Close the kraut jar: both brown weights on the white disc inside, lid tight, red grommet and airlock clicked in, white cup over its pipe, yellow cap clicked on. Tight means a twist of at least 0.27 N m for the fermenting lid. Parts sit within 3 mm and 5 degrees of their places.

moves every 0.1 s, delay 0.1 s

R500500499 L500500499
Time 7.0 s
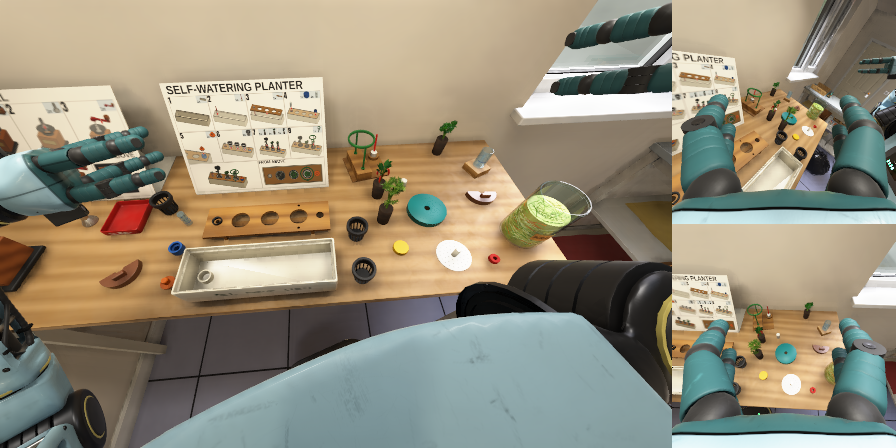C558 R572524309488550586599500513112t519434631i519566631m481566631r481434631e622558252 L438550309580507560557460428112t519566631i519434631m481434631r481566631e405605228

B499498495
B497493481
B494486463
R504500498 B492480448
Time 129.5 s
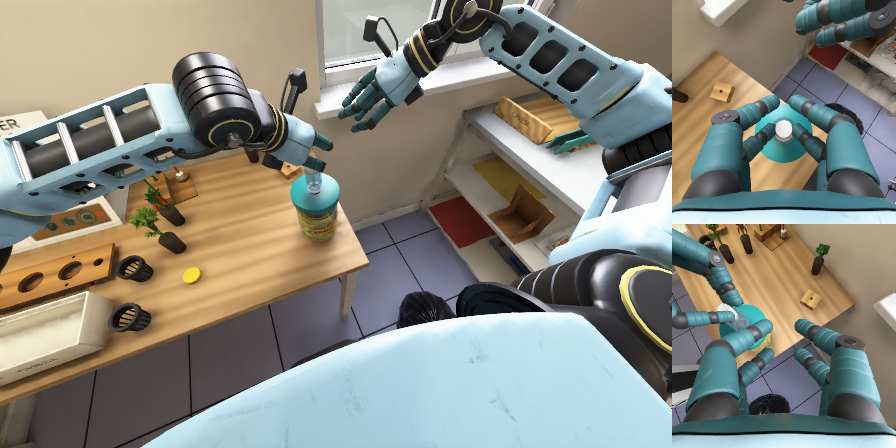C558 R509566355433573514520500598022t519481631i519519631m481519631r481481631e604547302 L490574337535574557585500448008t519513631i519488631m481485632r481515632e405546268

Lm500528486r500473486
Lm500528485r500472486
hold
Lt500506500i500493500m500523487r500478487
L499499498500500501500t500512500i500487500m500516489r500484489
Lm500514489r500486489
Lm500512490r500487491
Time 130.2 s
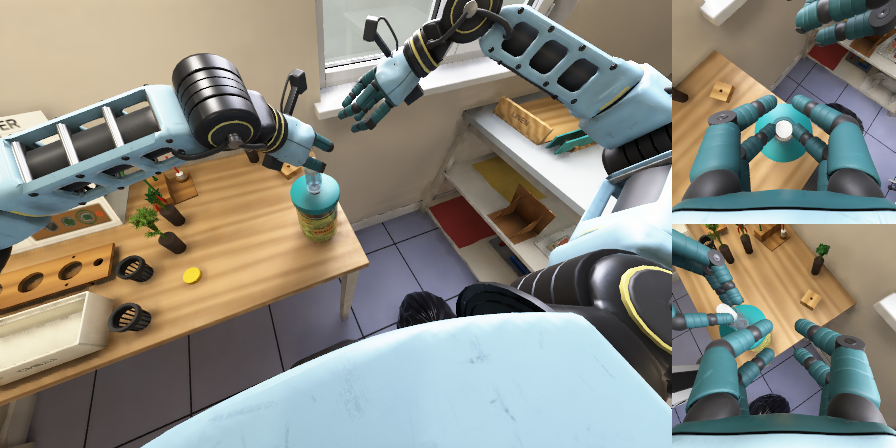C558 R509566355433573514520500598022t519481631i519519631m481519631r481481631e604547302 L490574337534574557585500448024t519521631i519480631m481485630r481515630e405546268

L500499499i500497500m500511492r500489493
Lm500510494r500491495
Lm500508496r500492496
Lm500507498r500494498
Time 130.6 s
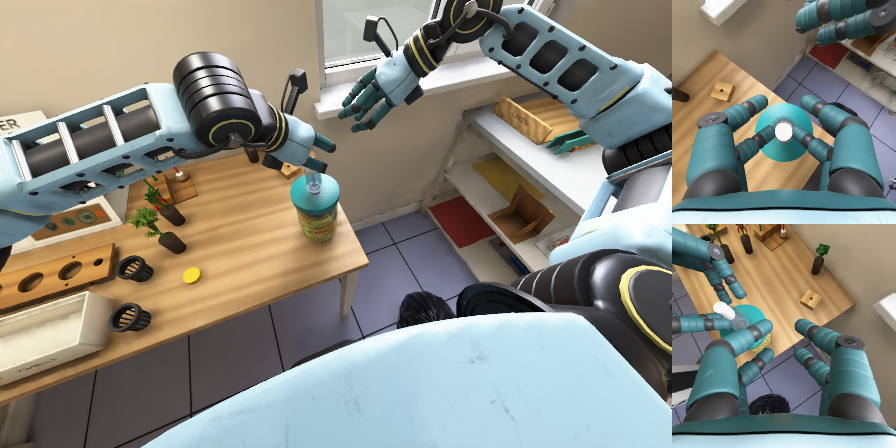C558 R509566355433573514520500598022t519481631i519519631m481519631r481481631e604547302 L490574337534575557586501448033t519525631i519476631m481484627r481516627e405546269

Lm500505499r500495499
Lm500504500r500497500
Lm500502500r500498500
L499499498500500499500m500501501r500499501
Lm500499501r500501501
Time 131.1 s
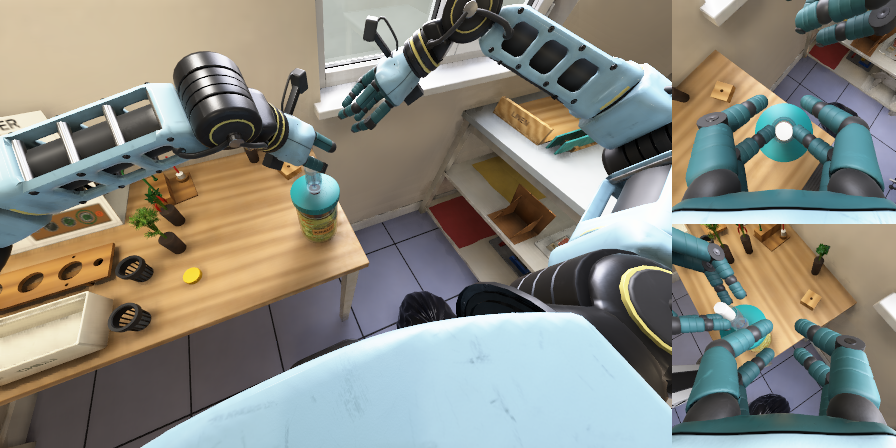C558 R509566355433573514520500598022t519481631i519519631m481519631r481481631e604547302 L490574337534575557585501448033t519525631i519476631m481483628r481517628e405546268

Lm500498502r500502501
Lm500497502r500503501
Lm500496502r500505502
Lm500495501r500505501
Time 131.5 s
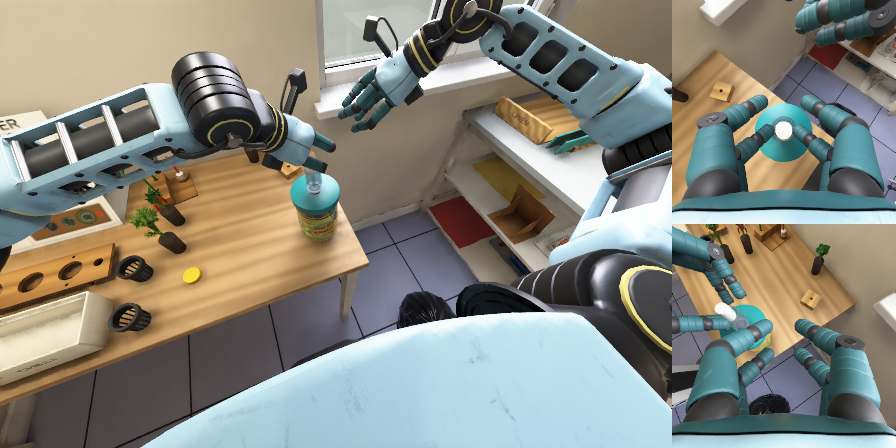C558 R509566355433573514520500598022t519481631i519519631m481519631r481481631e604547302 L490574337535574557585500448033t519525631i519476631m481481630r481519630e405546268

Lm500495501r500505501
hold
Lt500503500i500496500m500494500r500505500
L500497499
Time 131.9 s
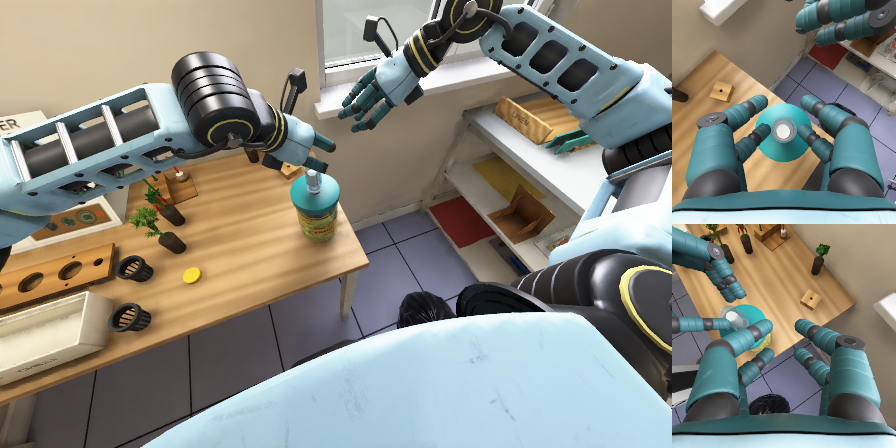C558 R509566355433573514520500598022t519481631i519519631m481519631r481481631e604547302 L490574337535574557585500448034t519525631i519475631m481475631r481525631e405546268

L499495499500500501500t500503500m500497500
L498494501496500503500
L495496503492500505500
L493498506488500508500
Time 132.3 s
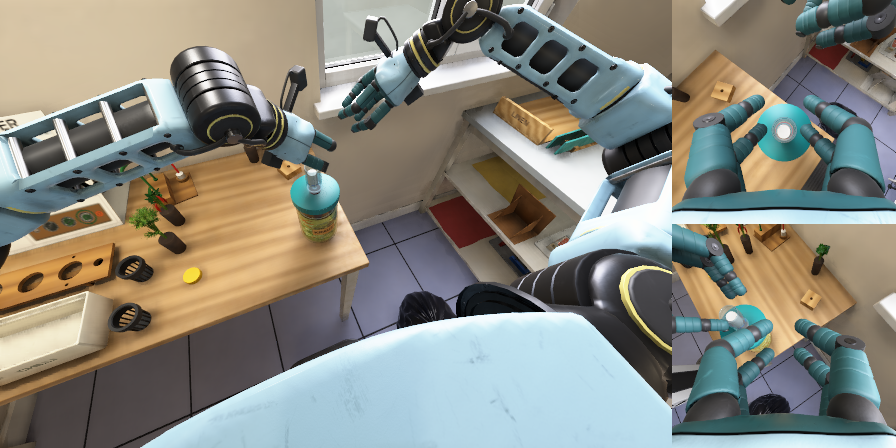C558 R509566355433573514520500598022t519481631i519519631m481519631r481481631e604547303 L490573337533576556586500448040t519528631i519472631m481472631r481528631e406544269

L492500507484500509500
L491500508483500511500
L491500508482500511500
L491500507484500510500
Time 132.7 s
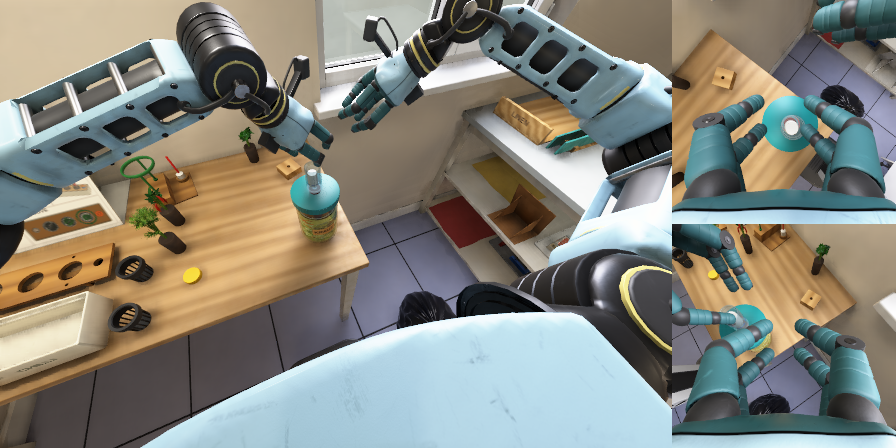C558 R509566355433573514520500598022t519481631i519519631m481519631r481481631e604547302 L487573340523589539585500448040t519528631i519472631m481472631r481528631e414540273

L493501505486500508500
L495504502491499505500
L497508500
L498512499
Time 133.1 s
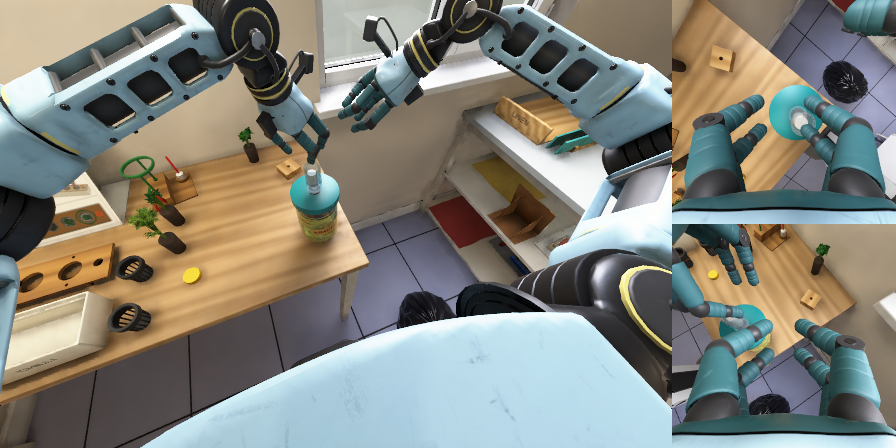C558 R509566355433573514520500598022t519481631i519519631m481519631r481481631e604547302 L485574341517595527586500448040t519528631i519472631m481472631r481528631e420539275

L499513499500500501500
L499511499
L499508499
L499506499
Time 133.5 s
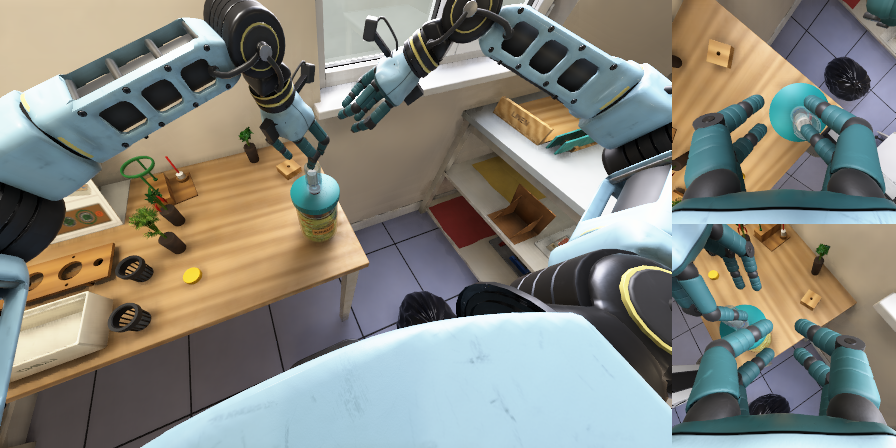C558 R509566355433573514520500598022t519481631i519519631m481519631r481481631e604547302 L485579342516595526586500448040t519528631i519472631m481472631r481528631e420540276

L499504498
hold
hold
L500500499
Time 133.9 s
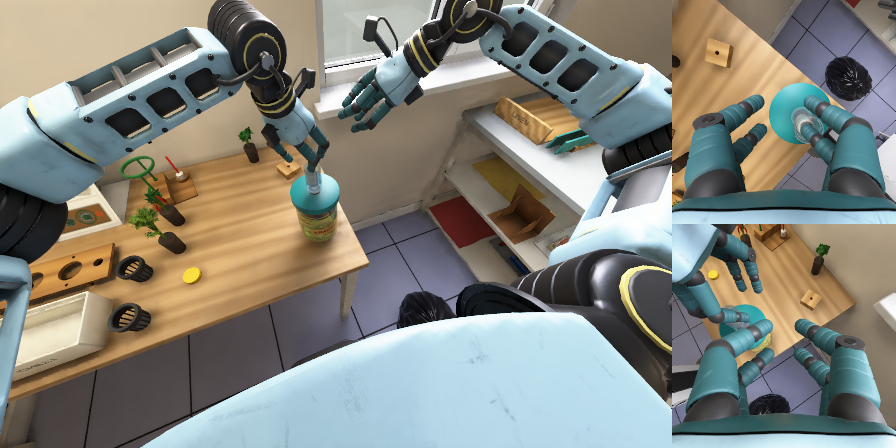C558 R509566355433573514520500598022t519481631i519519631m481519631r481481631e604547302 L484580342516595527586500448040t519528631i519472631m481472631r481527631e420541276

Lr500501501
L501500500
L501500500
L501500500
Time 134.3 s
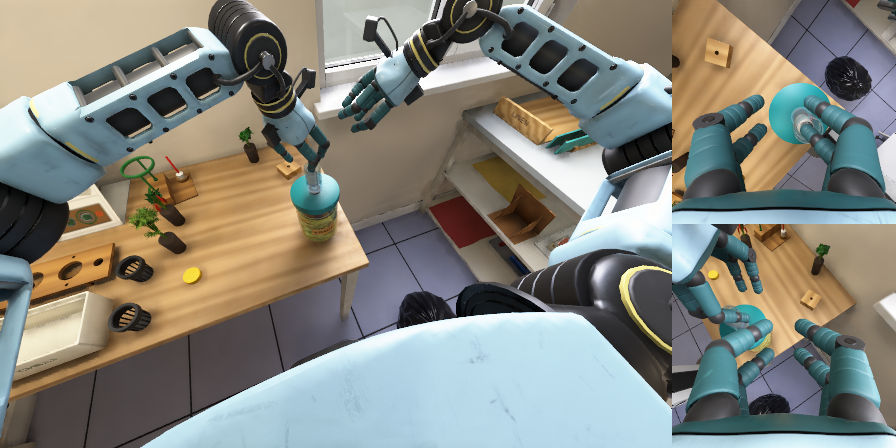C558 R509566355433573514520500598022t519481631i519519631m481519631r481481631e604547303 L485580342516595526586500448040t519528631i519472631m481472631r481527631e421541276

L501500500
hold
Lr500502501
hold
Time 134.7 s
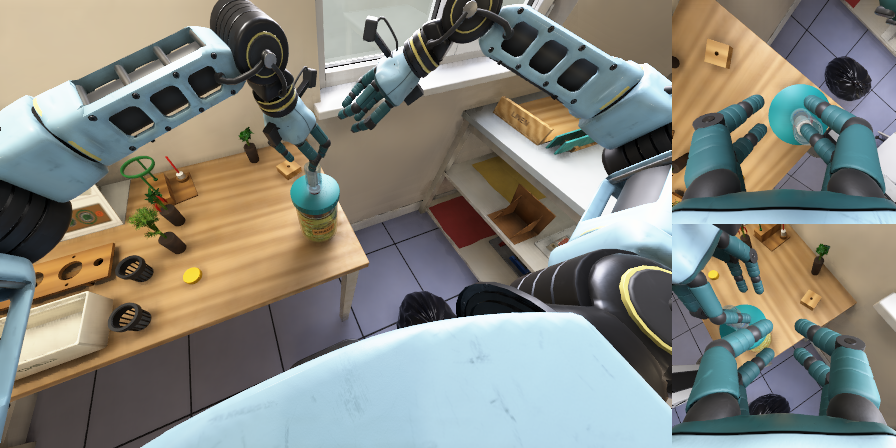C558 R509566355433573514520500598022t519481631i519519631m481519631r481481631e604547303 L485580342516595526586500448040t519528631i519472631m481472631r481528631e421541276

L500498498
L500494498r500502500
L500490498
L500484498r500500499
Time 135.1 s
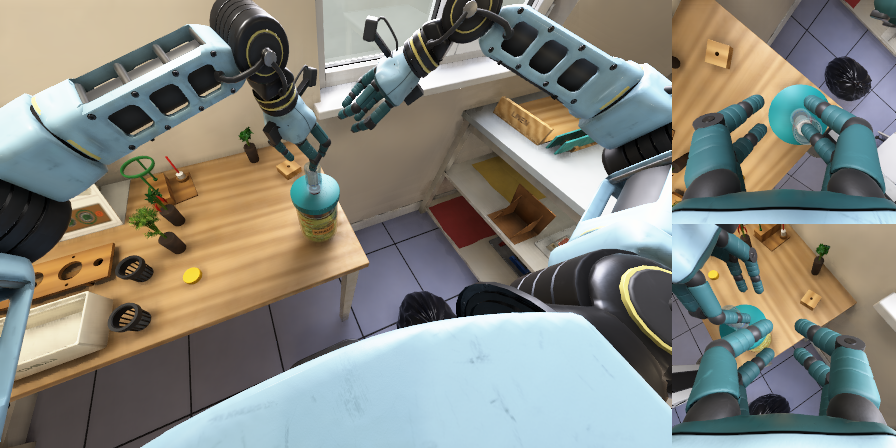C558 R509566355433573514520500598022t519481631i519519631m481519631r481481631e604547302 L485578342516595526586500448040t519528631i519472631m481472631r481529631e421540276

L500482498501500499500
L501486496504500498500r500499500
L502492494508500495500
L504497491513500492500
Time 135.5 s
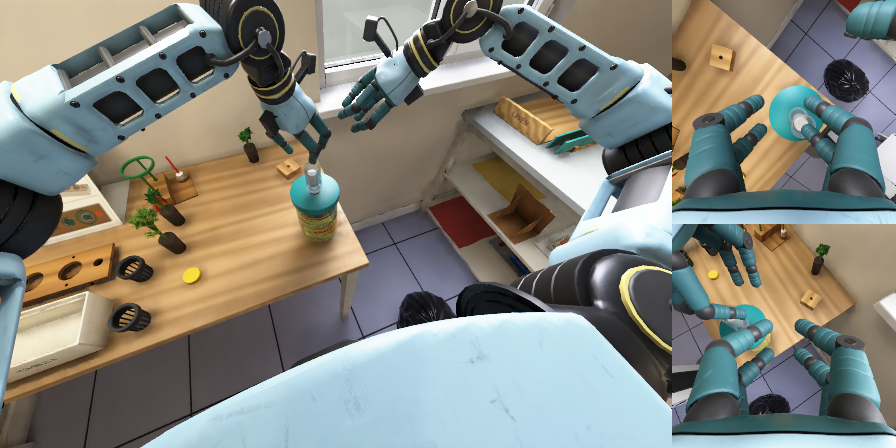C558 R509566355433573514520500598022t519481631i519519631m481519631r481481631e604547302 L486574341518594530586501448040t519528631i519472631m481472631r481528631e420538275

L505499489516500490500
L507499487518500489500
L508500487518500489500
L507500488516501490500
